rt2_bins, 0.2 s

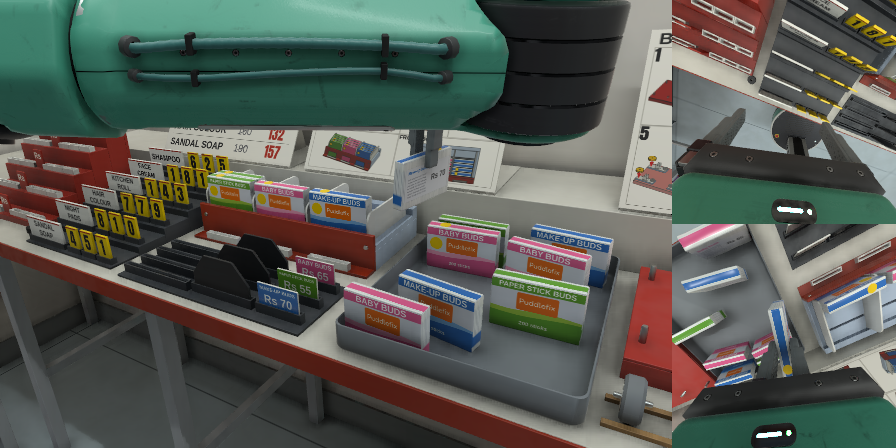R 545 -502 1029, 5 7 -100, 47 88 9, 18. L 557 248 1102, 0 0 -100, 0 -100 0, 110. Base. Camera -194 -627 1226, 87 32 -38, 33 -94 -5

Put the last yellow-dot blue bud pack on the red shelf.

0 139 147 129 131 126 189 222 128 128 128 128 128 128 0 128 128 128
